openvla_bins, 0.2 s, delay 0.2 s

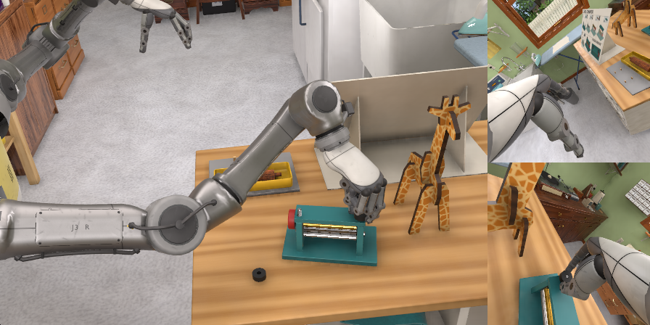R 228 97 995, 7 83 56, 64 39 -66, 12, tips 15 30 134, 16 68 135, 7 48 68, -11 47 60. L -214 -316 1402, 8 83 55, -98 16 -10, 104, tips 9 10 133, 25 -112 135, 6 -113 135, -11 -113 131. Camera 758, -8 -83 -55

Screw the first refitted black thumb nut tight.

128 128 128 128 128 128 44 128 126 128 128 130 128 128 128 128 128 128 128 128 128 128 128 128 128 255 128 128 128 128 128 128 128 128 128 128 128 128
